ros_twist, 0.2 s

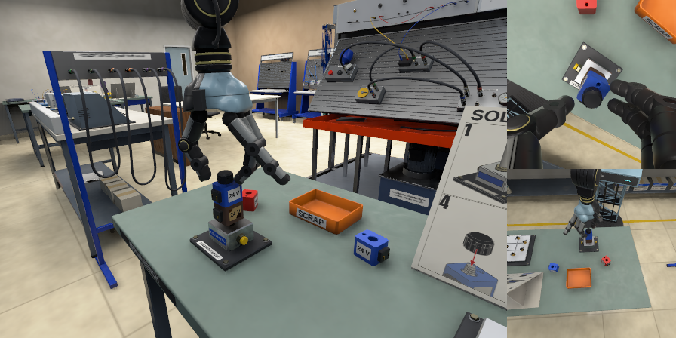R 692 -7 964, 0 0 -100, 76 -65 0, 49, tips 0 -38 175, 30 35 178, 0 35 178, -30 123 159. Camera 574 -483 1135, 34 88 -33, 93 -37 -4

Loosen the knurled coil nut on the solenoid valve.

twist: {linear: {x: -0.011, y: 0.014, z: 0.000}, angular: {x: 0.00, y: 0.00, z: -1.74}}
gripper: {position: 0.049}
thumb: {thumb_x: 0.000, thumb_y: 0.000, thumb_z: 0.000}
index: {index_x: 0.000, index_y: 0.000, index_z: 0.000}
middle: {middle_x: 0.000, middle_y: 0.000, middle_z: 0.000}
ring: {ring_x: 0.000, ring_y: 0.000, ring_z: 0.000}
